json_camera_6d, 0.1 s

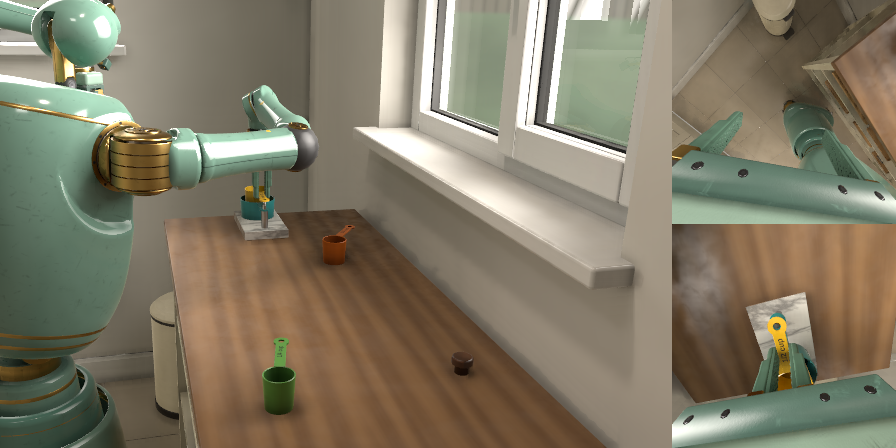R -178 -75 1679, -3 95 30, -96 5 -27, 15. L -606 -245 1690, -3 95 30, 80 20 -57, 110. Base. Camera 541, 3 -95 -30
{"right": {"position": [-0.178, -0.075, 1.679], "rotation": [0.272, 0.300, -0.915, -0.962, 0.052, -0.269], "gripper": 0.015}, "left": {"position": [-0.606, -0.245, 1.690], "rotation": [0.606, -0.226, 0.763, 0.795, 0.205, -0.571], "gripper": 0.110}, "base": [0.000, 0.000, 0.000]}

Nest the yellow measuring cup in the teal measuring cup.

{"right": {"position": [-0.178, -0.074, 1.679], "rotation": [0.272, 0.300, -0.914, -0.962, 0.052, -0.269], "gripper": 0.010}, "left": {"position": [-0.606, -0.245, 1.690], "rotation": [0.606, -0.226, 0.763, 0.795, 0.205, -0.571], "gripper": 0.110}, "base": [0.000, 0.000, 0.000]}
